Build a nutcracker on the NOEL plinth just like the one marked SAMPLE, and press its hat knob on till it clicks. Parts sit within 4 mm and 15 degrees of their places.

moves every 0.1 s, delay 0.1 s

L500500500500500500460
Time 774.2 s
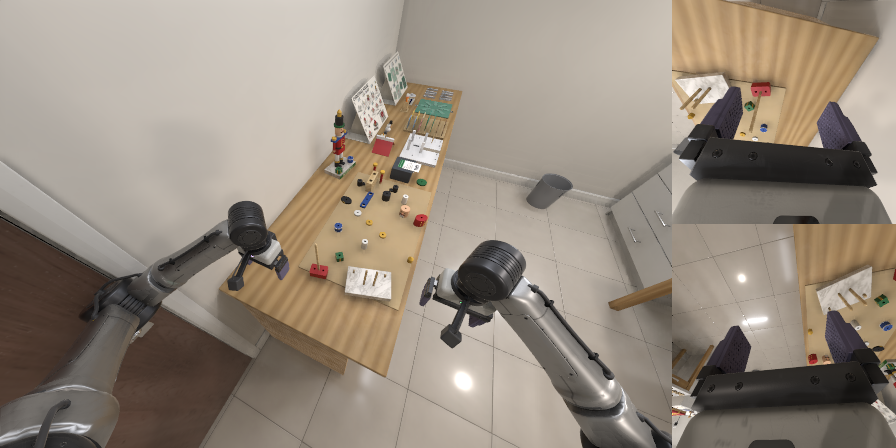C551 R564629291500600499410500544094e609615229 L458640323500600499410500544094e389624291 E525551

R499497501501500501500 L502501503501500499460
R497491502502500502500e503493501 L506501508502500498460e501497504
R496484503503500504500e508484502 L509502513505500497500e500492506
R496477505505500506500e513476500 L510502519508501496460e497489507
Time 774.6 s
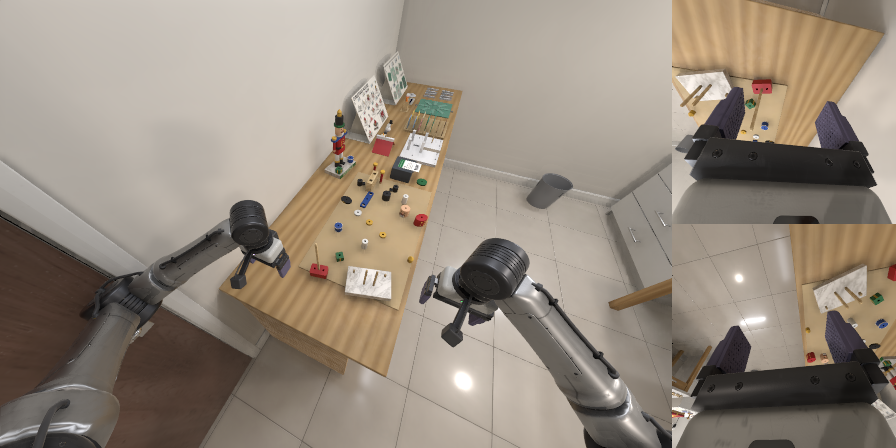C551 R564626292498600501410497544094e610613229 L460640326502600502410501544084e390623292 E525551

R494468505508501508500e516468499 L512502525510501495468e498487508
R492460506509500510500e518461498 L515502531513502494500e503492507
R493452506510500512500e515465497 L517500535515503494500
R493447503512500513500e510476497 L518497537517503495500
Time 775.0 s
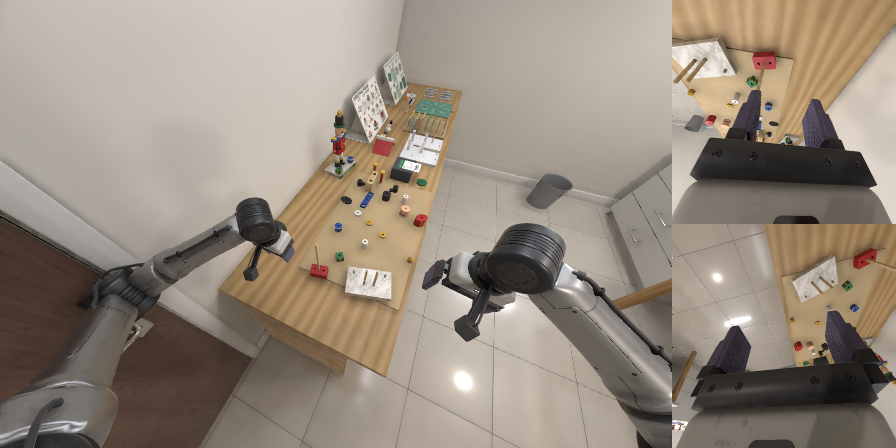C551 R561611294485598513412481543094e616600229 L465641338510598518411500546049e390619295 E525551

R492445500512499513500 L518494538518504496500
R493445498512498513500 L516491538518505497500
R495445495512498513500 L514490536518505498500
R496446492512498512500 L513492534519505498500e511506502
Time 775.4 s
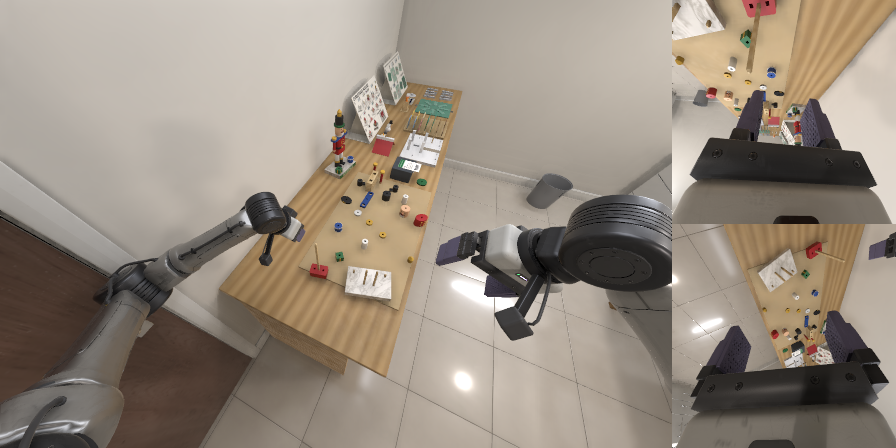C551 R558586294466589531417456535094e619591228 L473637354517589542414492551048e395620298 E525551

R496448488512497512500 L513492530519506500500
R495448485512496512500 L514490528518506501500
R494450483512496511500 L514487527518506501500
R493451481512496511500 L514486525518507502500
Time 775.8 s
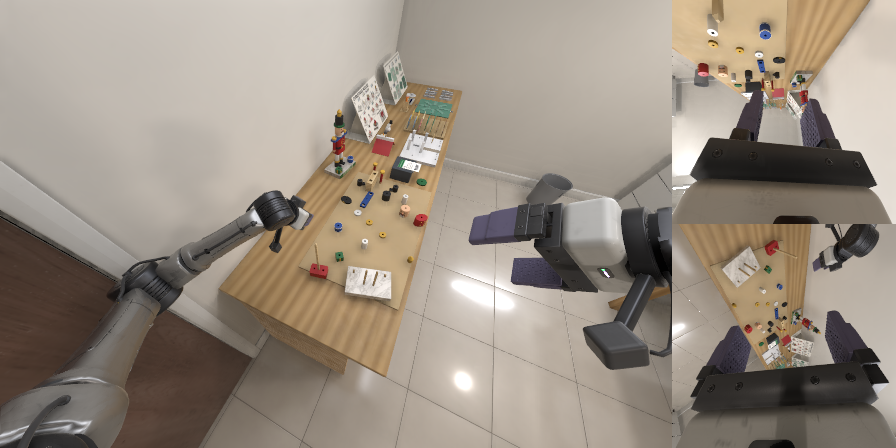C551 R556563288450575544425437522094e622586226 L479633368522575563419478554048e399621299 E525551

R495452479512495511500 L514486522518507503500
R496451478511494511500 L515486521518507504500
R497452476511494510500 L515484520517507505500
R497452472511494510500 L514483520517507505500
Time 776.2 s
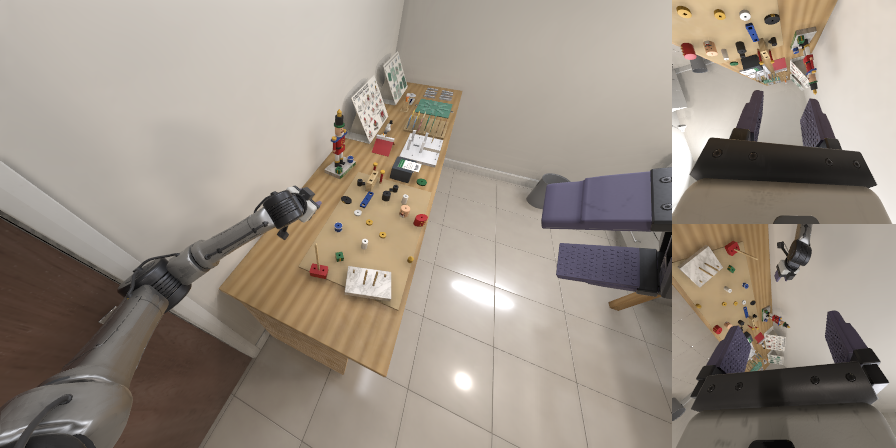C551 R554541278435557551436424504094e623582224 L486627377526557578427459554048e403621301 E525551

R496455468511493510500 L513483517517507505500
R495457465511493510500 L514483514516507505500
R495460464511492509500 L516483512516507506500
R495462463510491508500 L516483510516507507500
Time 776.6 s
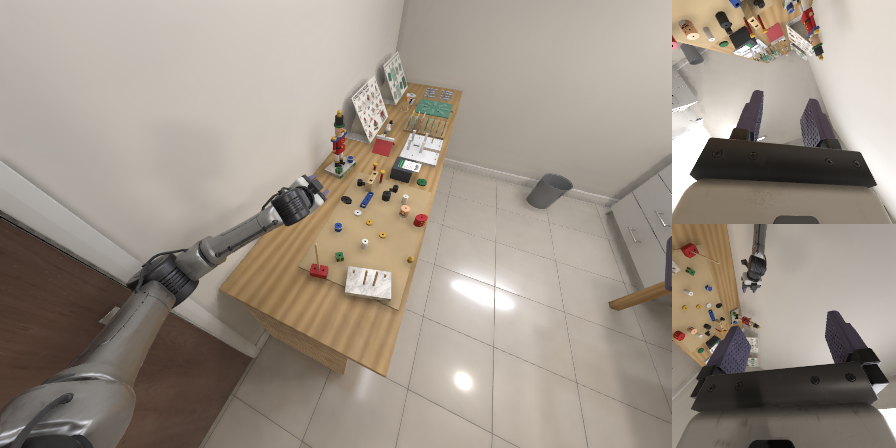C551 R552521263423538552448416484094e624577223 L492619384531539587436441549048e407620304 E525551

R495462462510491508500 L516483507516507507500
R494464460510490508500 L517483505516507507500
R494466457510489507500 L518483504515507507500
R495467454509489507500e496486506 L518484503515507507500
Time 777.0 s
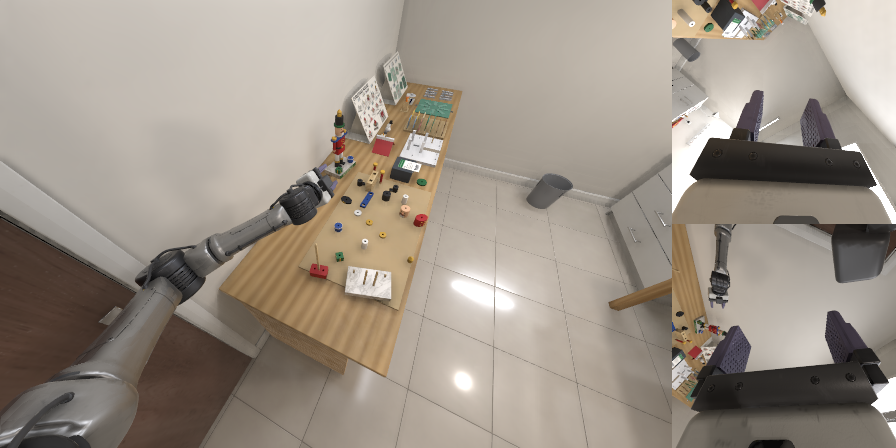C551 R550505245413521545461415464094e624572224 L500611387537521590448424539048e411620306 E525551

R495470452508488507500e494485508 L518484501515507508500
R495473451508487506500e491486513 L520485499515507508500
R494476451508487505500e488482515 L521485499515508508500
R493477451507487504500e490479511 L521486498515508508500
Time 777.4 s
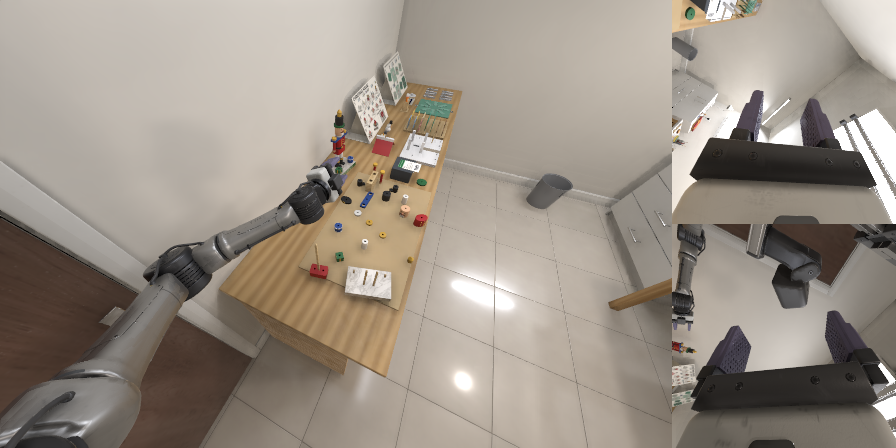C551 R548492224405507530477418448094e622565227 L508605387546505589462411525048e415618307 E525551

R492478450507486503500 L520486496515507508500
R493479449506485502500 L521489493515507509500
R493480448505485502500 L521489492515508509500
R493482448504484501500 L521489492514508508500
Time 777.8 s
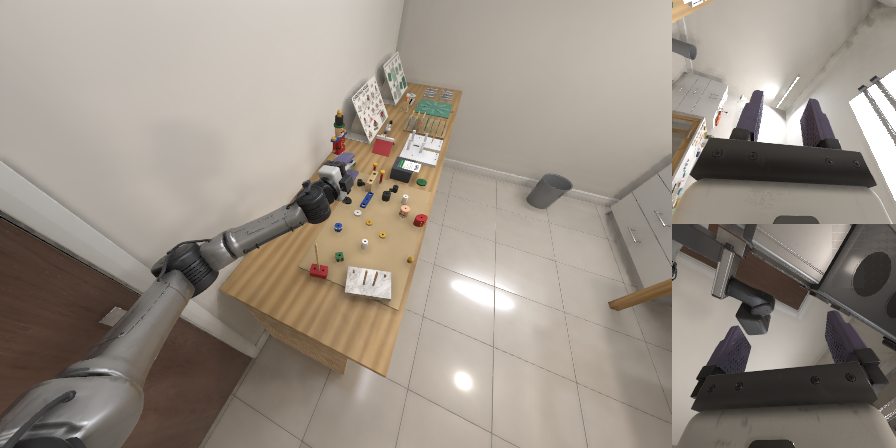C551 R545483201401502510493423437094e618555230 L518599385556491582476403506048e419617309 E525551

R493484449503484500500 L521491490514508508500
R493484449503484499500 L522491488514508509500
R492485448502484497500 L522492486514507509500
R490486448501484496500 L521493486514507509500
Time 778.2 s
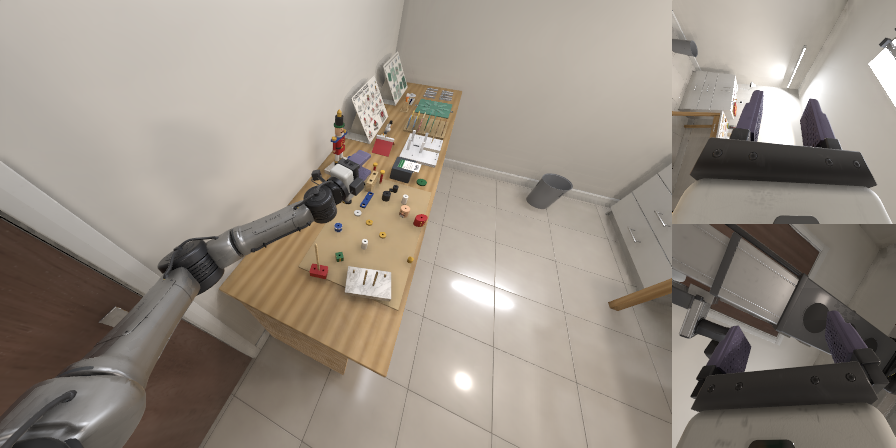C551 R541476178401503486507426433094e613541231 L527595380567483572488402487048e423616310 E525551

R488486447500484495500 L522496485514508509500
R486486448498485494500e469457499 L523496484514508509500
R483486451497486493500e462455499 L523497482514509509500
R479485453496487492500e457455496 L521498481515509509500
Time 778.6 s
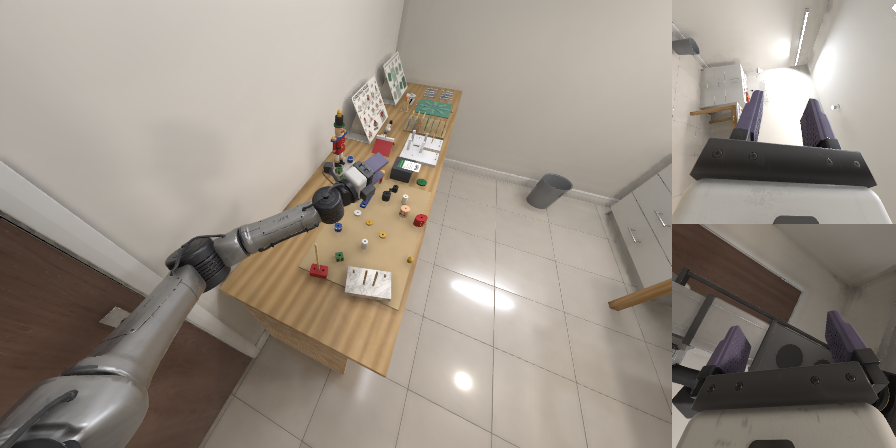C551 R536470155407511464516424437094e602523230 L537593373577478559499406466048e426615311 E525551

R478485456496489493500e458459492 L521500480514508509500
R478488461496491493500 L521501480514508508500
R480491468496493494500 L520500481514509508500
R483494475496495495500 L520502480513509509500
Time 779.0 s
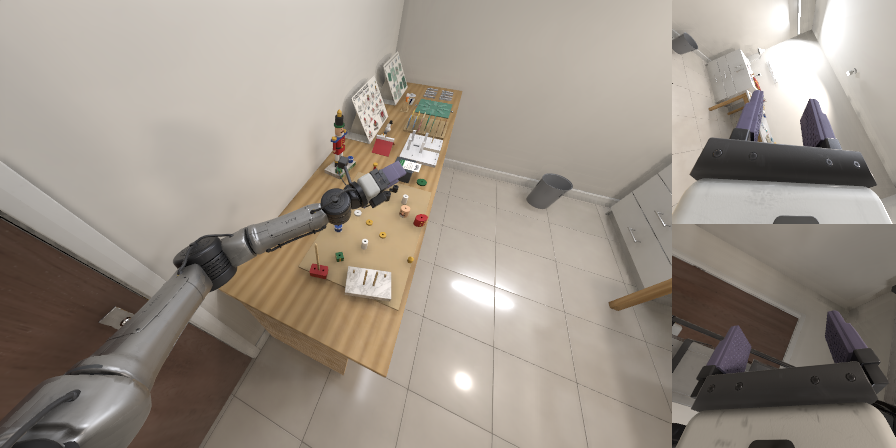C551 R526464137416518450516419444094e585505226 L546593364587477544505416446048e430615312 E525551

R486496482497496496500 L519503478514509509500
R490497489498498497500e486490496 L518505478514509509500
R495498494499499499500e489494500 L517507477513509509500
L517508477513509509500
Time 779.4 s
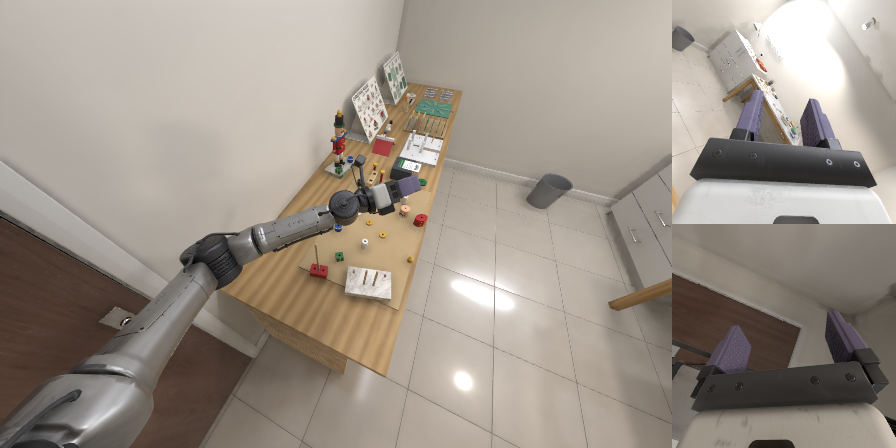C551 R521462130419521445514416448094e578498222 L555595354595482527507430429048e434614313 E525551

L516509477514509509500e510503499
L515509478514510508500e510504498
R500500500 L513511477513510508500e508500500
L512511476513510509500e506496502
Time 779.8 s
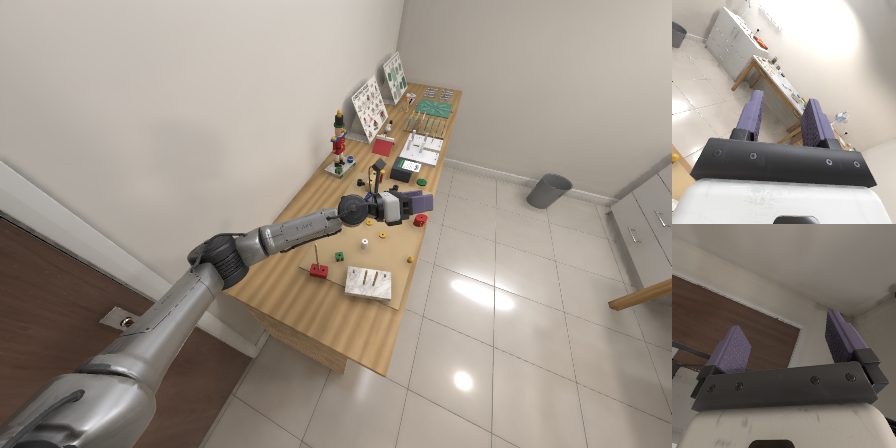C551 R520462130419521445514416448094e577498222 L560599345599490512505445417048e438614313 E525551

L510513475513510509500
L509513474512510509500
L508514474512510509500
L506514476513511509500
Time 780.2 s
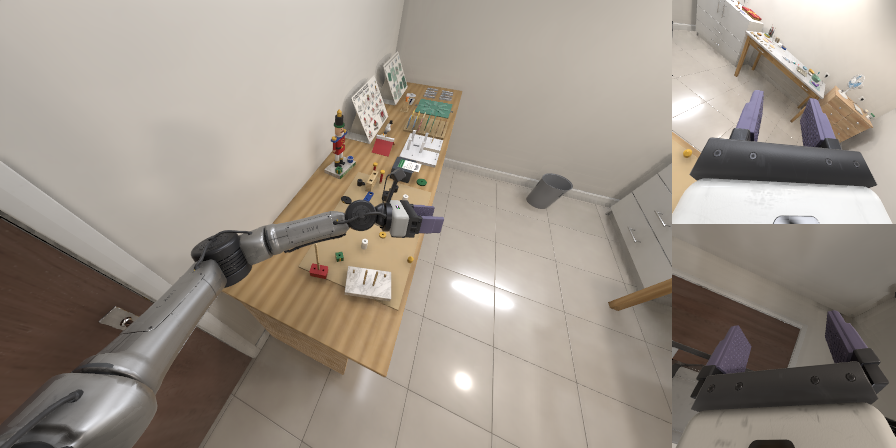C551 R520462130419521445514416448094e577498222 L565605333600504494496465406048e440612314 E525551

L505515475513511509500
L504516475512511508500
L503518475512511509500
L501521474512511509500
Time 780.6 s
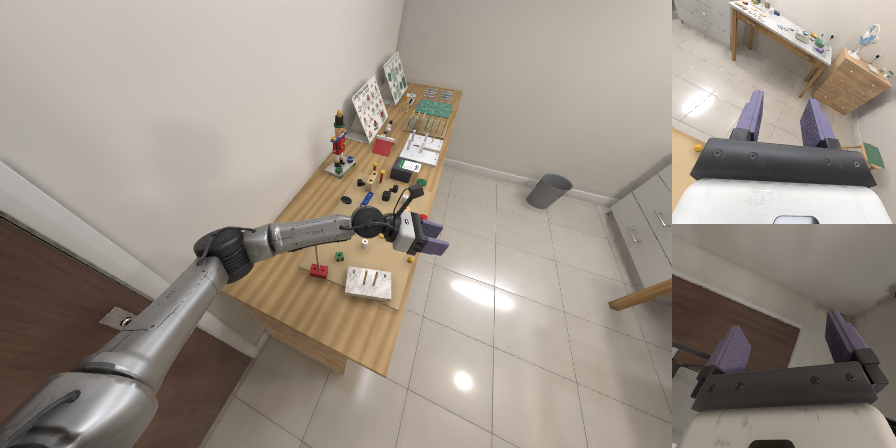C551 R520462130419521445514416448094e577498222 L567612322596519480484482403048e442610315 E525551

L499520476511511508500
L498518479510510508500
L498515483508509507500
L498512487506507506500
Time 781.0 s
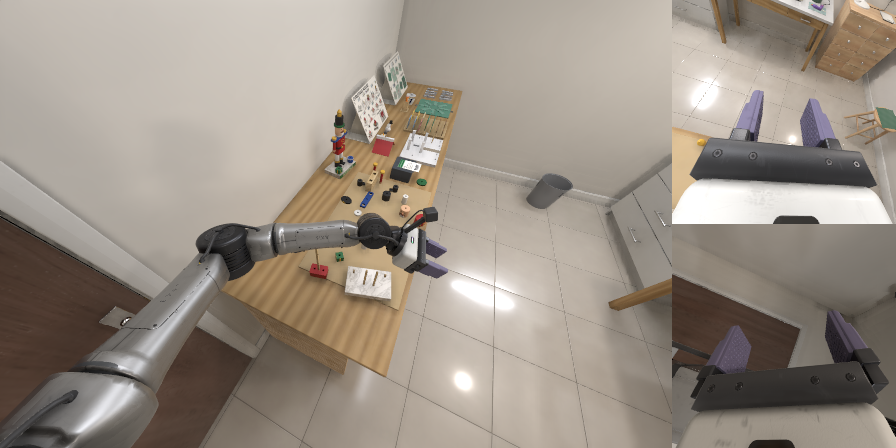C551 R520462130419521445514416448094e577498222 L567620313590533471471494404048e444607315 E525551

L498509490505505504500
L498505494504504503500
L499503497
hold
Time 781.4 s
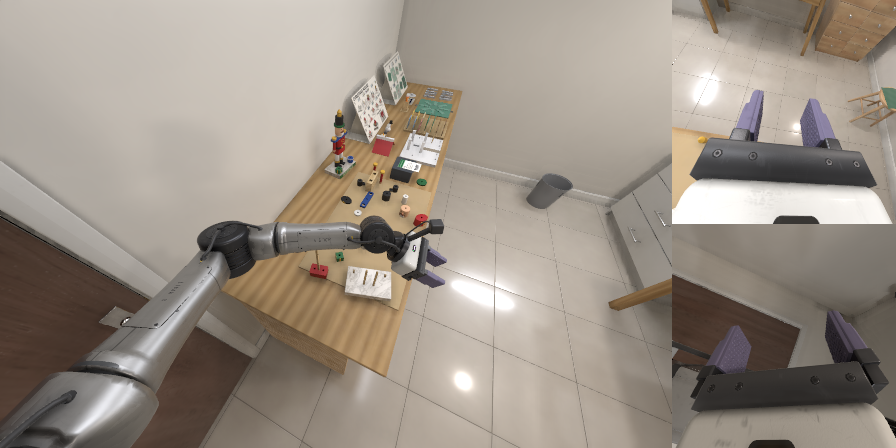C551 R520462130419521445514416448094e577498222 L566624308585541466463500407048e445606316 E525551

hold
hold
B501500498
B502500494
B505500489
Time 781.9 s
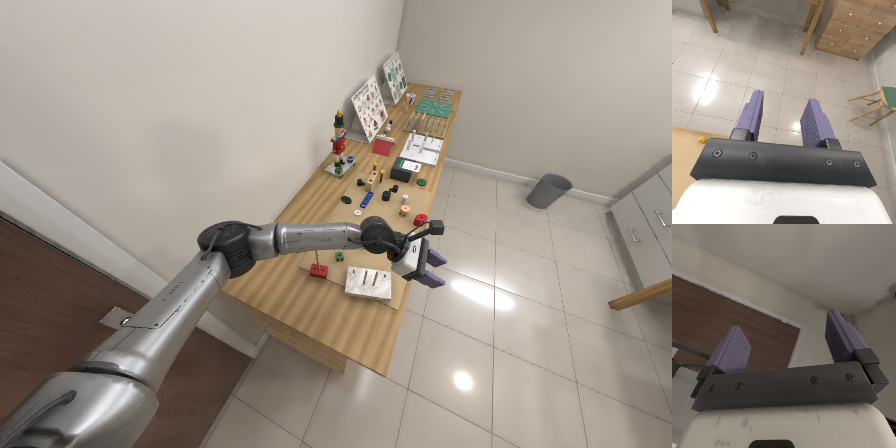C551 R520462130419521445514416448094e577498222 L566624308584542466463500407048e445606316 E525551

B508500483
B510500476
B513501470
R500500500 B515501466
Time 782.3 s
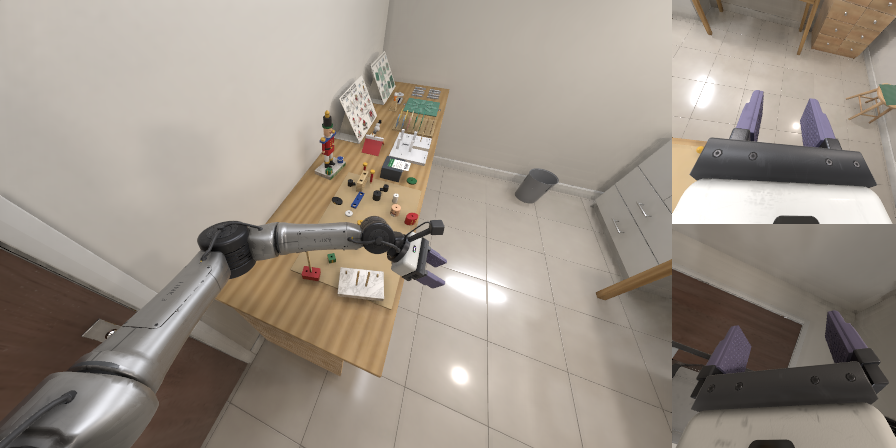C550 R519460132420521444514416448094e575496224 L563622310585542467464500407048e442604317 E525551

B518501461
B522503455
B525504450
B528505446
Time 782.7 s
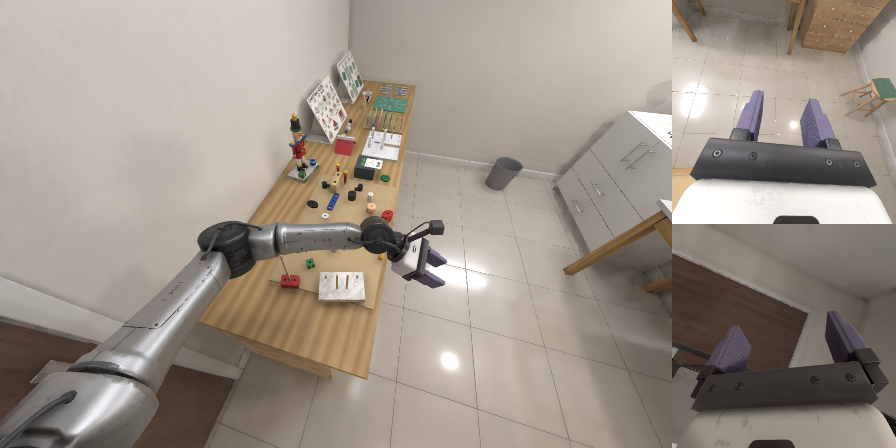C551 R516462133419521445514416448094e574498224 L563625310584541466462500407048e443606319 E525551

B531507441
B534509437
B536511433
B539514430
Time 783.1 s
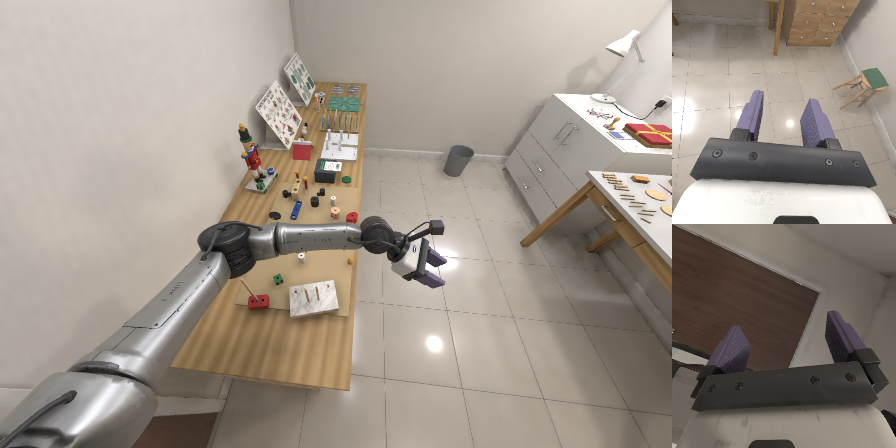C551 R521457134419521445514416448094e579493225 L568619311584542466462500407048e448601320 E525551

B541518427
B542522424
B543525422
B544529420
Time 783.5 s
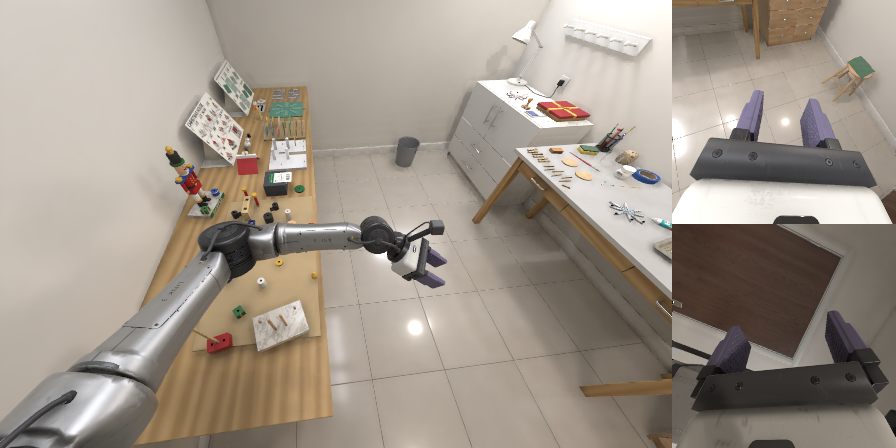C551 R522462136418521446513416448094e580497227 L570624313584542465461500408048e449605323 E525551

B544533418
B543536416
B541540415
B539543415
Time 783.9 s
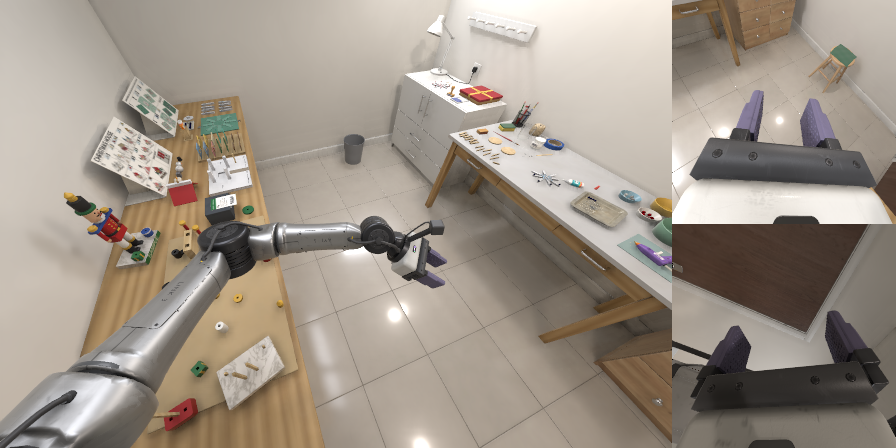C552 R514464136418521446513416448094e573500227 L563627313584542464461500408048e443608324 E525551

B536544416
B532546416
B528548416
B525548418
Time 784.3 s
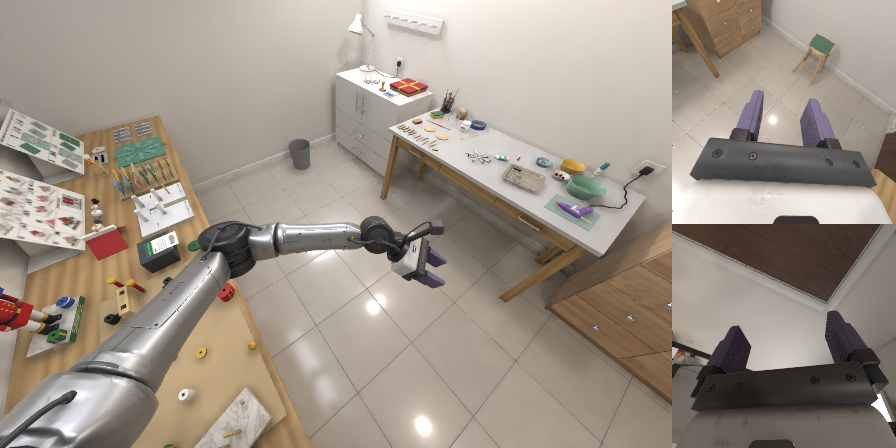C551 R513459134417521448512416447094e573495224 L565622311583541463459500409048e445603323 E525551

B521548419
B517547421
B513545424
B510543427
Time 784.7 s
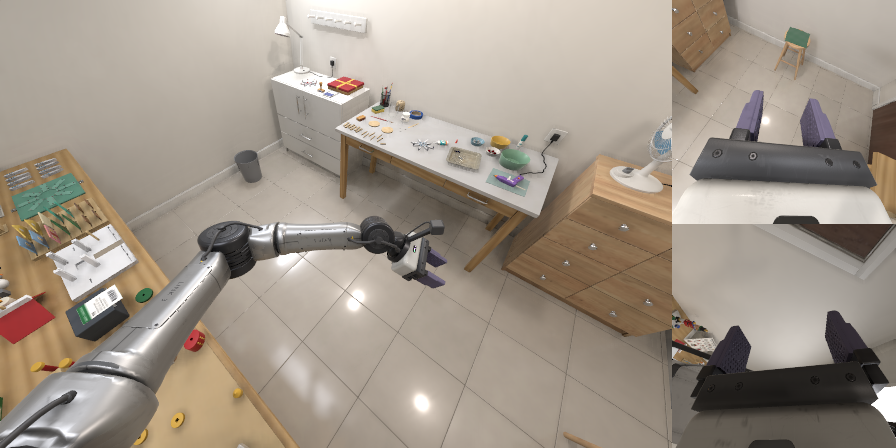C551 R515464135419521445514416448094e572500226 L562627313584542466462500407048e441608321 E525551

B507540430
B504538433
B502535436
B500531441
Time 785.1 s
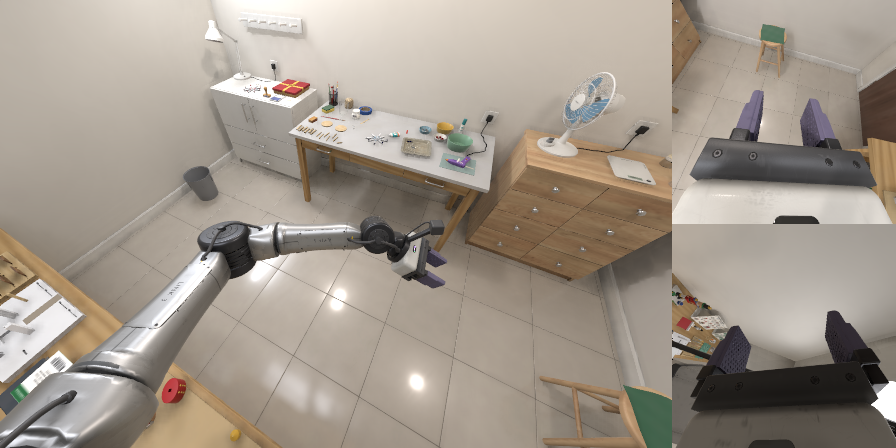C551 R513458131418521446513416448094e572494222 L562621309584542465461500408048e441602319 E525551

B499527446
B498524450
B497521454
B497518460
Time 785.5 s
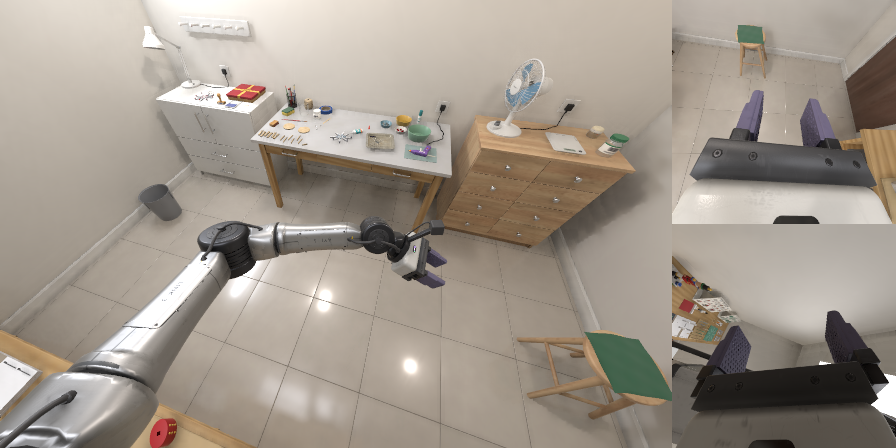C551 R515460132419521445514416448094e573496223 L562623310584542466462500407048e442604318 E525551

B497515465
B497512471
B498510476
B498507482
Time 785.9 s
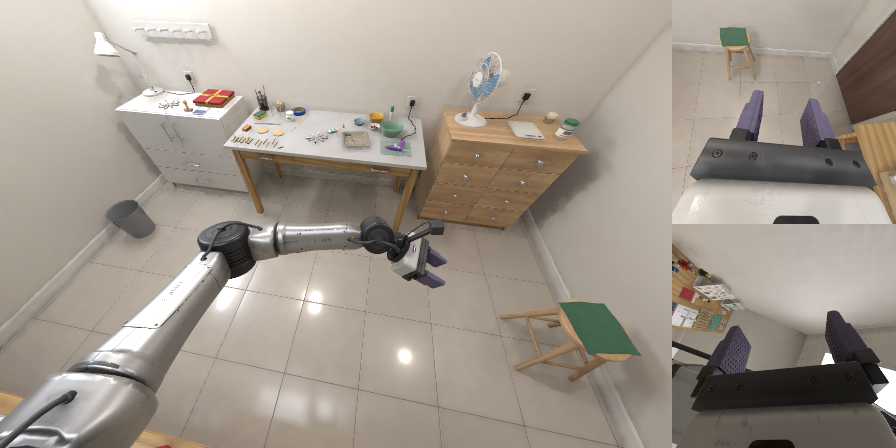C551 R517460132419521445514416448094e573496224 L562623310585542466463500407048e441604318 E525551

B498505488
B499503494
B500501497
B500502495
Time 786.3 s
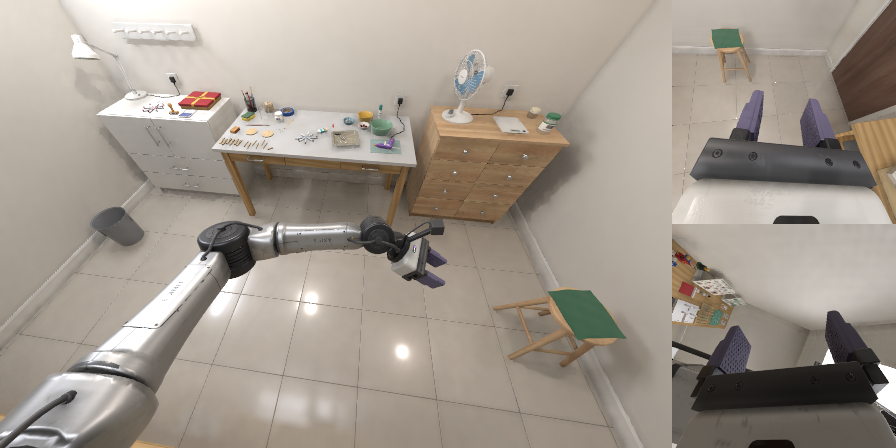C551 R518460132420521444515416448094e574496225 L561623311585542467464500407048e441604318 E525551

B499504489
B497507482
B496510477
B496512472
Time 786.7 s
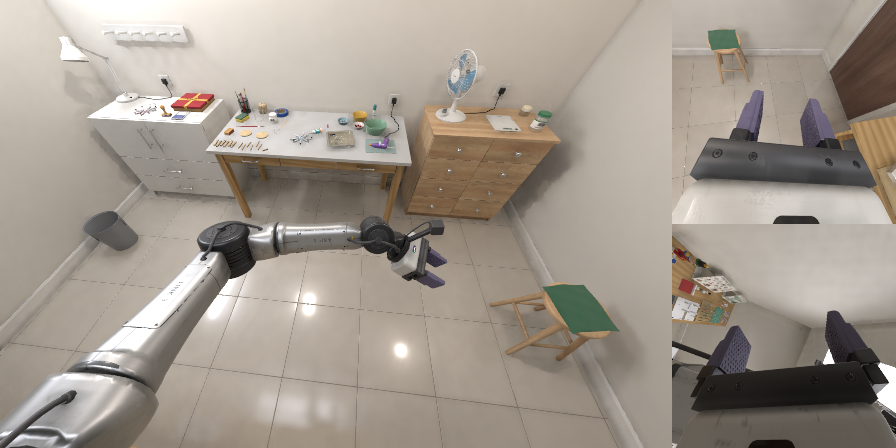C551 R517460132419521445514416448094e573496224 L562623310585542467463500407048e441604318 E525551

B495515466
B493517460
B491520455
B489523450
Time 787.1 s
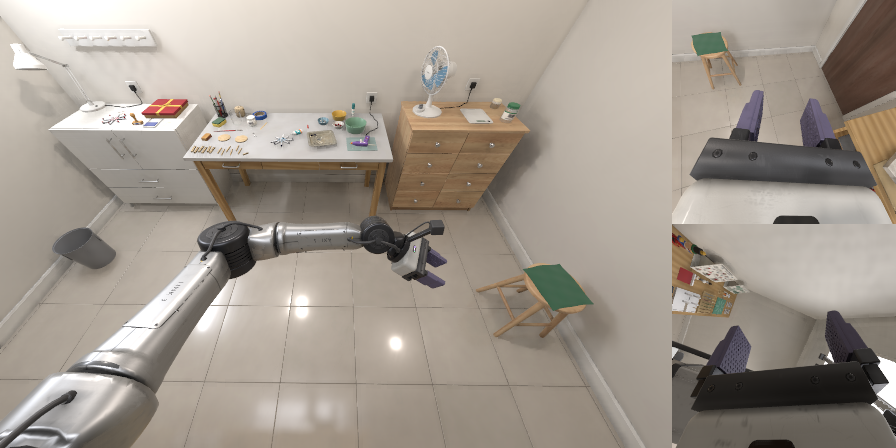C551 R519462130419521445514416448094e577498221 L566624308584542466462500407048e445606316 E525551

B486525446
B484527442
B482530437
B478532434
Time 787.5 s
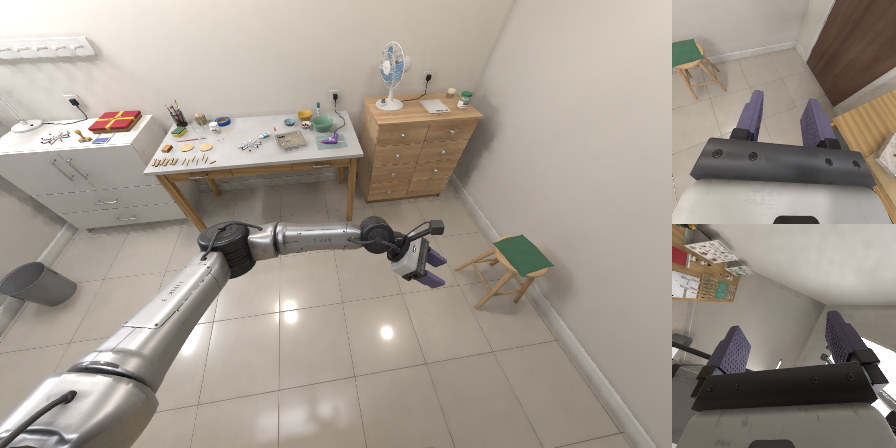C551 R512459132418521447513416448094e571495222 L561622309584541464461500408048e441603320 E525551

B474533430
B470534427
B466535424
B462535421
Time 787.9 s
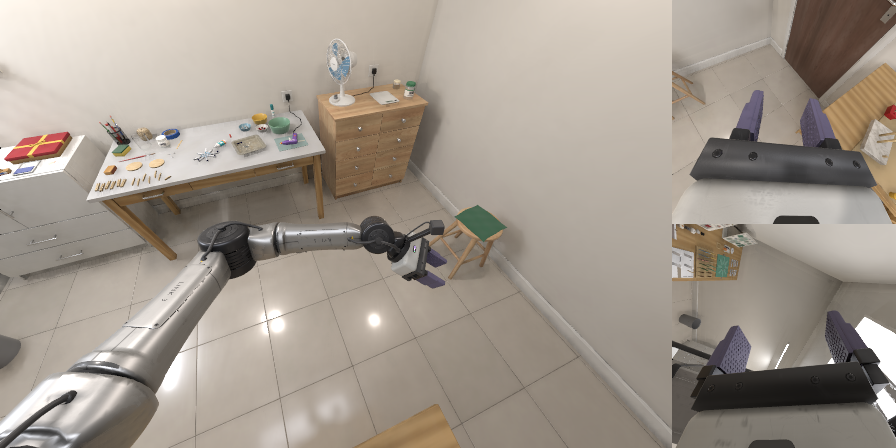C551 R514461129418521446513416448094e572497220 L562623306584542465461500408048e442605316 E525551

B459534420
B455533419
B451530417
B449528416
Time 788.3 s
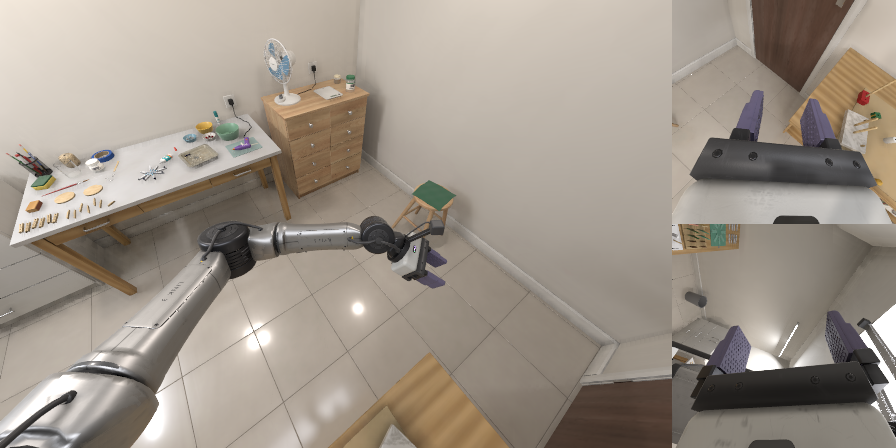C551 R514461128418521447513416448094e573497219 L564623305584542464460500408048e444605316 E525551

B447525416
B445521416
B445517416
B445513417
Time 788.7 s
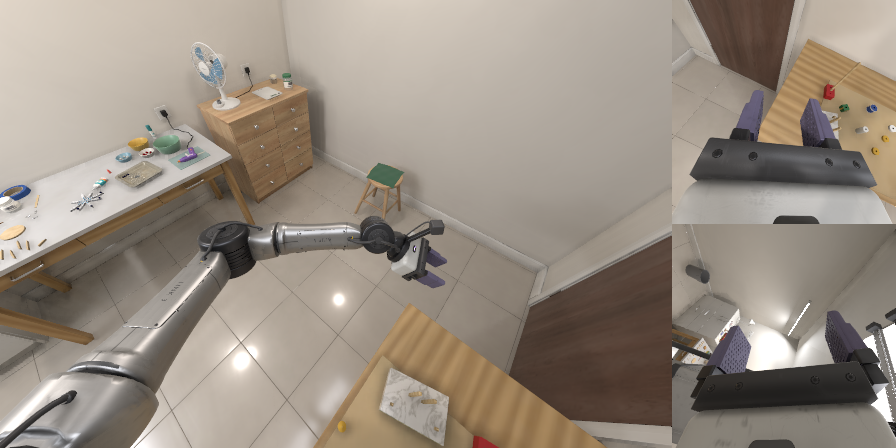C551 R514461128418521447513416448094e573497218 L564623305584542464460500408048e444605316 E525551

B446510418
B447506420
B449502422
B451499424
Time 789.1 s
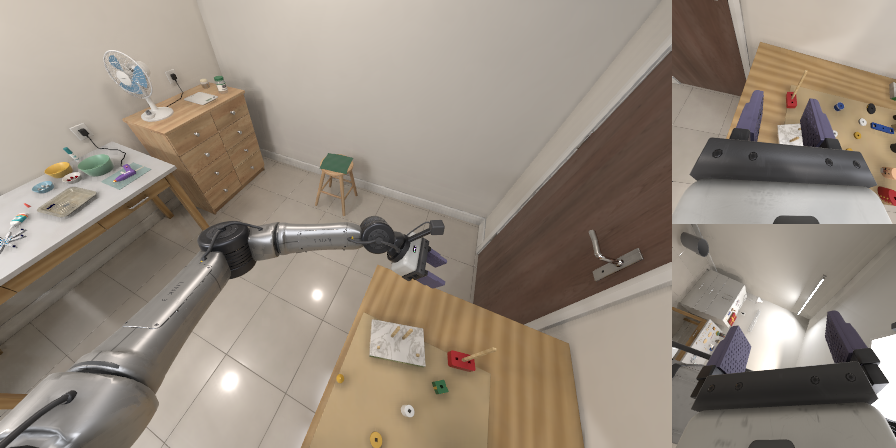C551 R516459131418521446513416448094e574495221 L564622308584542465461500408048e444603318 E525551

B454497426
B458495430
B462492433
B466491437
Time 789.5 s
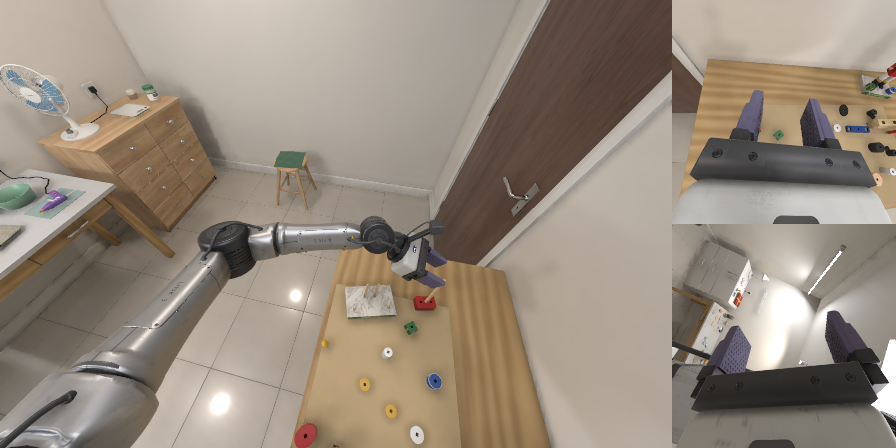C551 R516463130418521446513416448094e574499221 L564626307584542465461500408048e444607317 E525551

B470491441
B473491446
B477491451
B480491455
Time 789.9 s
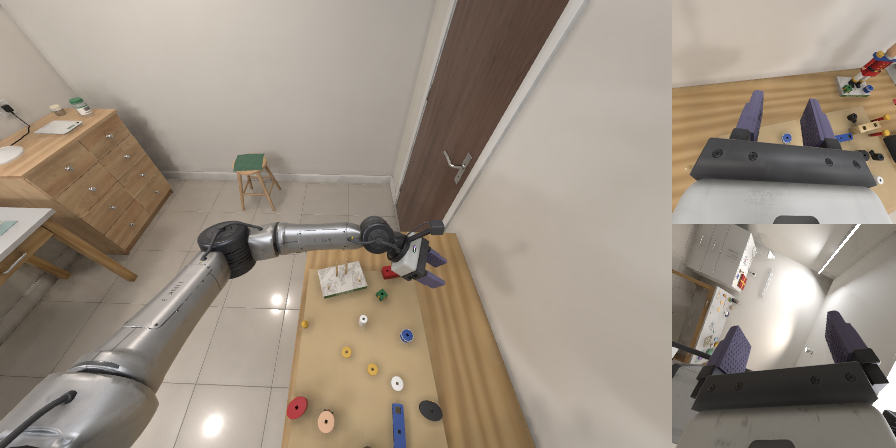C550 R518461131418521446513416448094e577497222 L568623308584542464461500408048e447605319 E525551

B483491460
B486492466
B489494471
B492495477
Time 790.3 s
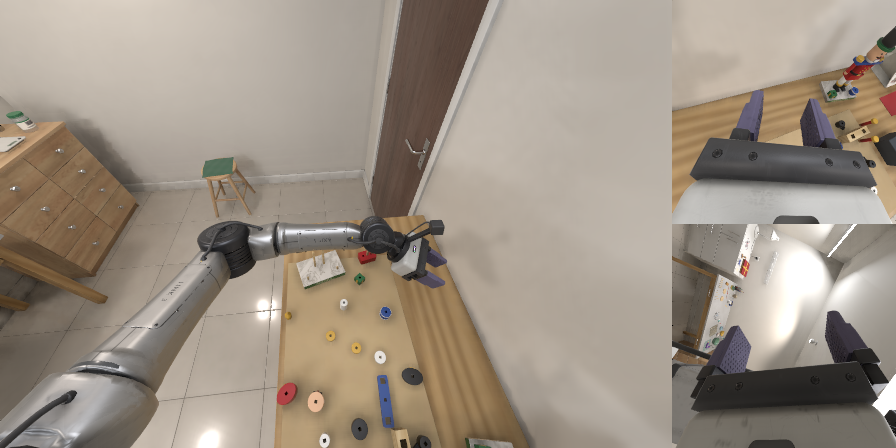C552 R518460131419521445514416448094e574496222 L563622309584541466463500407048e442604317 E525551

B494496483
B495497488
B498499494
hold
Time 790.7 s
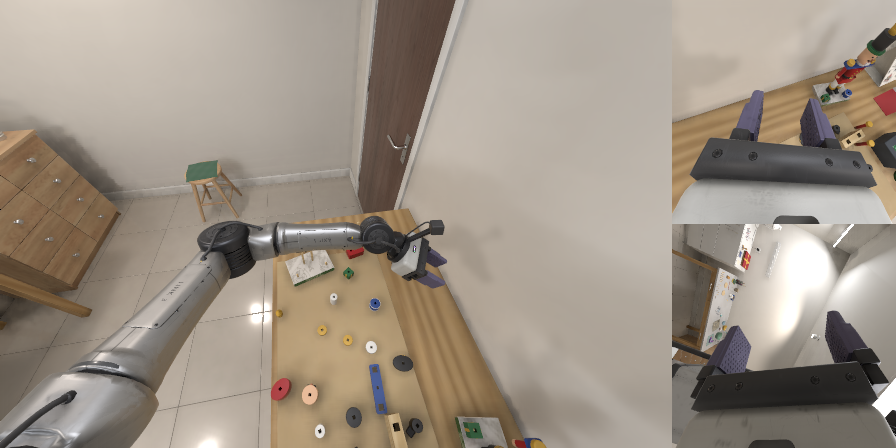C551 R519460133420521444514416448094e575496225 L563622311585542467464500407048e442604319 E525551

hold
hold
hold
hold
